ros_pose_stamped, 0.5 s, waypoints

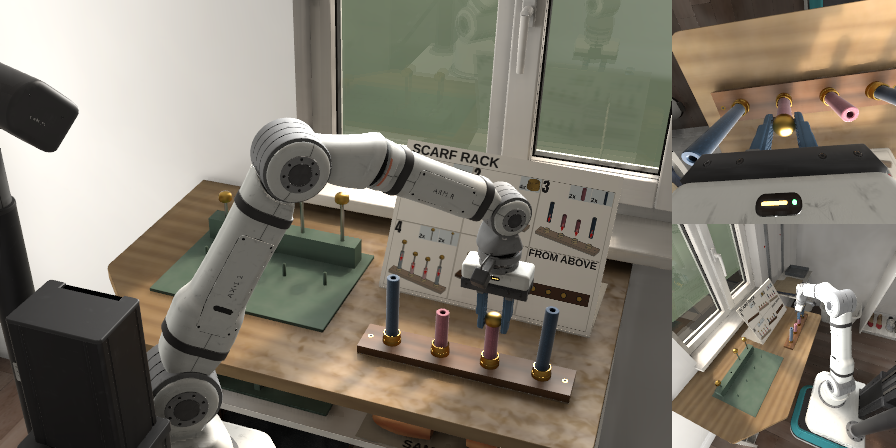R 396 -417 109, 1 0 -100, 6 100 0, 29. Base. Camera -860 -609 1038, 81 31 -51, 35 -94 -1
pose: {position: {x: 0.3963, y: -0.4169, z: 0.1088}, orientation: {x: 0.031, y: 0.999, z: -0.001, w: 0.007}}
gripper: {position: 0.0293}
base: {forward: 0.0000, left: 0.0000, turn_left: 0.000}

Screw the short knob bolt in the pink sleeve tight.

pose: {position: {x: 0.3961, y: -0.4169, z: 0.1088}, orientation: {x: 0.031, y: 0.999, z: -0.001, w: 0.007}}
gripper: {position: 0.0453}
